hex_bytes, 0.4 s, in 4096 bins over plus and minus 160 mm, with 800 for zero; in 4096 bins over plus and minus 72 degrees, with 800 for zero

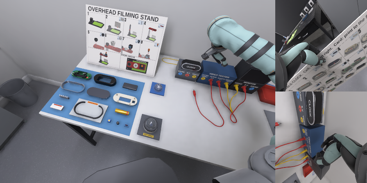R 402 364 415, 64 67 -38, 12 40 91, 12, tips 14 22 91, 14 57 92, 6 36 62. L -563 553 -430, 1 100 0, 97 -1 24, 0, tips 12 -38 104, 17 -48 105, 3 -48 105. Base. Head -14 46. Camera 1321, 3 82 57, 100 -4 0

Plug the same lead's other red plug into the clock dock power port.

80477680480D491343DB5800800800800800800800800800800800800800800800FFF800800800800800800800800800800800800800800
